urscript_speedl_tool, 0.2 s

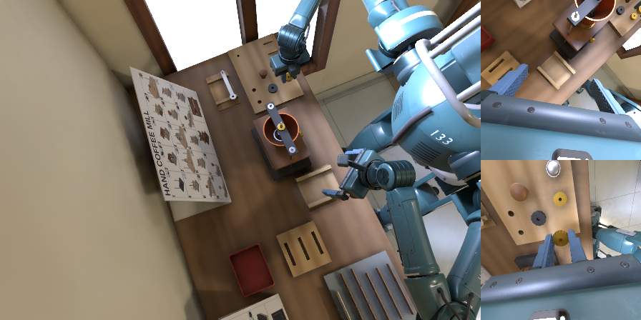R 56 1140 645, 0 100 -1, 93 0 37, 26. L 168 1003 279, -41 87 27, 55 0 84, 110. Base. Camera 1241, -8 95 31, 100 9 0

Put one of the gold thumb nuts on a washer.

speedl(in_tool([-0.031, -0.031, -0.155, 0.00, 0.00, 0.00]), a=5) # right
rq_move(211) # right
speedl(in_tool([0.000, 0.000, 0.000, 0.00, 0.00, 0.00]), a=5) # left
rq_move(0) # left
set_base([0.000, 0.000, 0.00])
